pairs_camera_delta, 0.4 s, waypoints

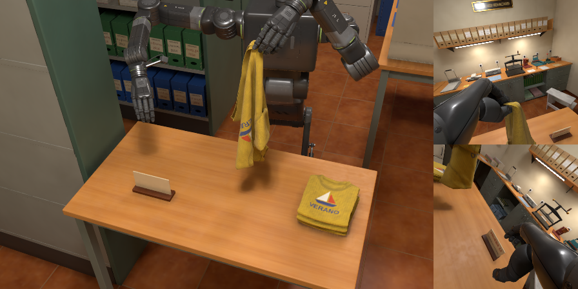R -249 -115 1741, 8 87 49, 20 47 -86, 73, tips 15 3 124, 21 91 126, 4 91 126, -12 91 122, -27 93 108. L 122 -286 1359, -53 70 47, 30 -36 88, 0, tips 16 -41 124, 22 -54 127, 4 -47 125, -12 -47 122, -28 -49 109. Base. Camera 1260, -5 -77 -64

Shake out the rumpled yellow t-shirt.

R: position x=+0 y=+1 z=+0 rotation rx=+0.2 ry=+0.4 rz=-0.1 grip=+1 index index_x=+0 index_y=+0 index_z=+0 middle middle_x=+0 middle_y=+0 middle_z=+0 ring ring_x=+0 ring_y=+0 ring_z=+0 little little_x=+0 little_y=+0 little_z=+0 | L: position x=+4 y=+0 z=+0 rotation rx=-0.8 ry=+4.7 rz=+2.1 grip=+1 thumb thumb_x=+5 thumb_y=-43 thumb_z=-28 index index_x=-4 index_y=+30 index_z=-15 middle middle_x=+1 middle_y=+13 middle_z=-8 ring ring_x=+0 ring_y=+0 ring_z=+0 little little_x=+0 little_y=-1 little_z=+0
